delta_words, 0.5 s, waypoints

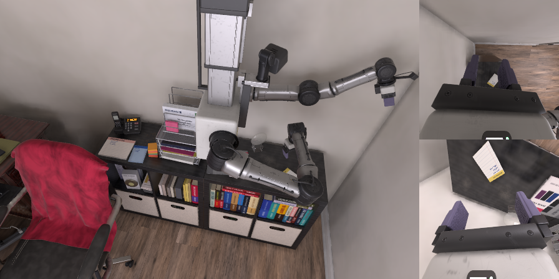R 471 1053 900, 22 97 5, -94 22 -27, 94. L 852 751 962, 47 87 -17, -36 1 -93, 40. Base. Camera 2090, 1 73 68, 100 -1 0

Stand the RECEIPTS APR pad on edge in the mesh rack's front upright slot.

R left 2 away 2 tipaway 0 open 1 L left 1 down 1 away 1 tipaway 0 B508499500
